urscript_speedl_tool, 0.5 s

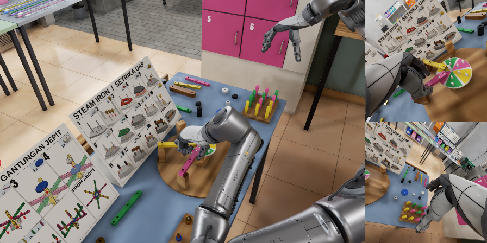R 330 476 903, 0 100 0, -74 0 67, 104, tips 9 -10 133, 25 112 135, 7 113 135, -11 113 131. L 17 692 639, -6 100 4, 85 7 -53, 31, tips 15 -27 134, 26 -74 135, 7 -74 135, -11 -43 71. Base. Camera 804, -1 66 76, 100 2 0

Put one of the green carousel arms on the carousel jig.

speedl(in_tool([0.001, 0.000, 0.000, 0.00, 0.00, 0.00]), a=5) # right
rq_move(0) # right
set_thumb([0.000, 0.000, 0.000]) # right
set_index([0.000, 0.000, 0.000]) # right
set_middle([0.000, 0.000, 0.000]) # right
set_ring([0.000, 0.000, 0.000]) # right
speedl(in_tool([-0.120, -0.066, -0.047, 0.00, 0.00, 0.02]), a=5) # left
rq_move(177) # left
set_thumb([0.000, 0.000, 0.000]) # left
set_index([0.000, 0.000, 0.000]) # left
set_middle([0.000, 0.000, 0.000]) # left
set_ring([0.000, 0.000, 0.000]) # left
set_base([0.000, 0.000, 0.000])
